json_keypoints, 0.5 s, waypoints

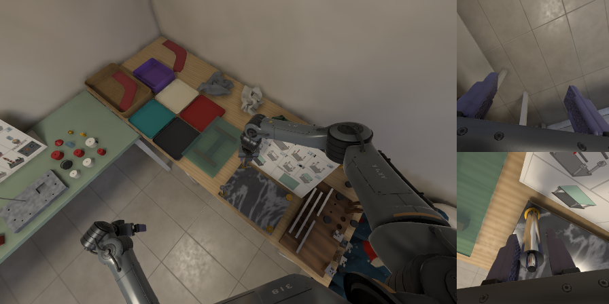R 484 -199 149, 0 0 -100, -29 -96 0, 38. L 304 395 162, 0 0 -100, 0 100 0, 94. Base. Head -17 68. Camera 215 -17 986, 37 -11 -92, -30 -96 0
{"right": {"points": [484.6, -198.8, 268.8, 492.8, -171.1, 148.7, 476.0, -226.7, 148.8]}, "left": {"points": [304.5, 395.4, 282.3, 304.5, 452.4, 162.3, 304.5, 338.4, 162.3]}, "base": [0.0, 0.0, 0.000], "head": [-0.301, 1.179]}

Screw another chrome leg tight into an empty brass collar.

{"right": {"points": [485.7, -198.0, 268.9, 463.0, -179.6, 148.9, 507.2, -217.5, 148.9]}, "left": {"points": [304.3, 395.1, 282.4, 304.4, 452.1, 162.4, 304.4, 338.1, 162.4]}, "base": [0.0, 0.1, 0.000]}
